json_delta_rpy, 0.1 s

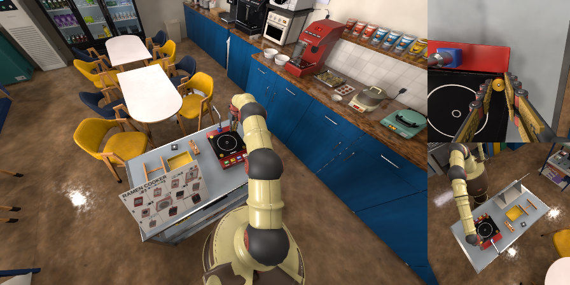R 776 -247 103, 0 0 -100, 20 -98 0, 24. Base. Head -19 53. Camera 52 164 1013, 57 -20 -80, -33 -95 0

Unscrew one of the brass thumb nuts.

{"arm": {"position": {"x": 0.0, "y": 0.3, "z": -0.4}, "rotation": {"roll": 0.0, "pitch": 0.1, "yaw": 12.7}, "grip": 0.12}}
